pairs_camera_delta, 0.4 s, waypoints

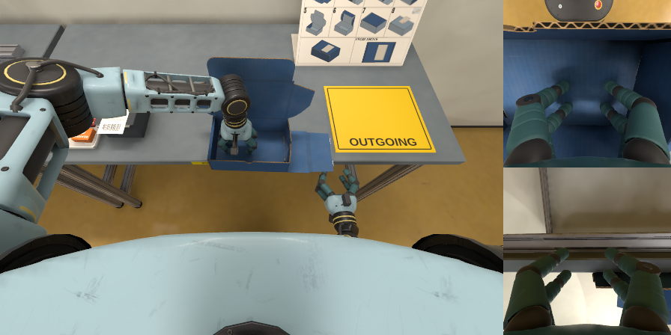R 263 26 677, 3 -81 58, -100 -3 1, 49, tips 19 -33 131, 19 33 131, -19 33 131, -19 -33 131. L -41 -68 667, 0 41 91, -100 -4 2, 45, tips 19 31 131, 19 -31 131, -19 -30 131, -19 28 131. Base. Head 0 66. Camera 1419, 0 -41 -91

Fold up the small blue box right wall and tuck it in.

R: position x=-7 y=-25 z=-50 rotation rx=-23.4 ry=-9.7 rz=-7.5 grip=+1 thumb thumb_x=+0 thumb_y=+0 thumb_z=+0 index index_x=+0 index_y=+0 index_z=+0 middle middle_x=+0 middle_y=+0 middle_z=+0 ring ring_x=+0 ring_y=+0 ring_z=+0 | L: position x=-1 y=+5 z=+8 rotation rx=-0.1 ry=+0.1 rz=-0.4 grip=+2 thumb thumb_x=+1 thumb_y=+0 thumb_z=+0 index index_x=+0 index_y=-2 index_z=+1 middle middle_x=+0 middle_y=+2 middle_z=+1 ring ring_x=+0 ring_y=+2 ring_z=+0 | base forward=+0 left=+0 turn_left=+0.0
